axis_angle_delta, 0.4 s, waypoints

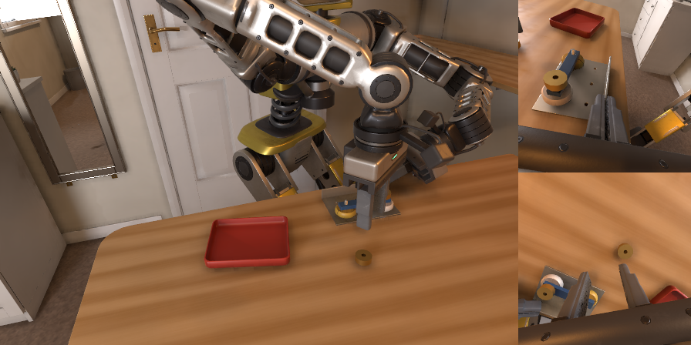R 396 -313 849, 0 0 -100, 12 -99 0, 40. L 316 -165 802, -50 -74 -45, -83 56 0, 3. Base. Camera 612 -709 1189, -67 55 -51, 67 73 -9

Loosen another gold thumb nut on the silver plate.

right position: -1.0 2.6 0.5; rotation: 0.00 0.00 -1.00 27.3
left rotation: -0.53 -0.84 0.11 0.1; gripper: 0.0
base: 0.0 0.0 0.0
